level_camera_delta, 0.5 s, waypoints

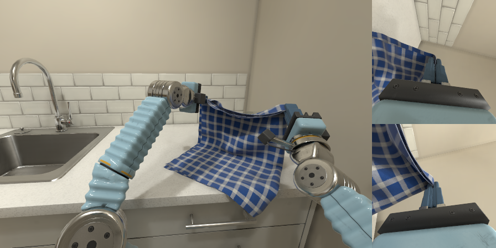R 290 91 437, 20 -42 89, -9 -91 -41, 3. L 64 87 603, 52 18 84, 9 -98 15, 6. Camera 1201, 0 29 96, 100 0 0

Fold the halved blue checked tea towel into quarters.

R493542472495494501499 L473536423497487501497
